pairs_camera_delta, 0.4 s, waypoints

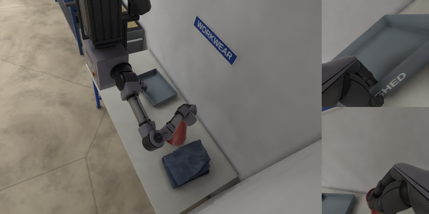R 176 -1 1443, -45 -15 88, 86 -32 39, 0, tips 14 42 125, 21 51 126, 5 49 125, -11 47 122, -28 49 110. L -179 -159 2025, -16 56 81, -84 35 -41, 1, tips 16 -36 124, 21 -52 125, 5 -51 125, -11 -50 120, -29 -50 109. Base. Camera 2415, 16 -56 -81

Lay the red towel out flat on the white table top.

R: position x=+0 y=+0 z=+0 rotation rx=-0.1 ry=+0.0 rz=+0.0 thumb thumb_x=+7 thumb_y=+37 thumb_z=-21 index index_x=-2 index_y=-22 index_z=-11 middle middle_x=+0 middle_y=-11 middle_z=-6 ring ring_x=-1 ring_y=+0 ring_z=+0 little little_x=+0 little_y=+0 little_z=+0 | L: position x=+0 y=+0 z=+0 rotation rx=+0.1 ry=-0.2 rz=-0.1 grip=+14 thumb thumb_x=+0 thumb_y=+7 thumb_z=+0 index index_x=+1 index_y=-11 index_z=+0 middle middle_x=+0 middle_y=-10 middle_z=+0 ring ring_x=-1 ring_y=-9 ring_z=+1 little little_x=-2 little_y=-8 little_z=+0 | base forward=+0 left=+0 turn_left=+0.0
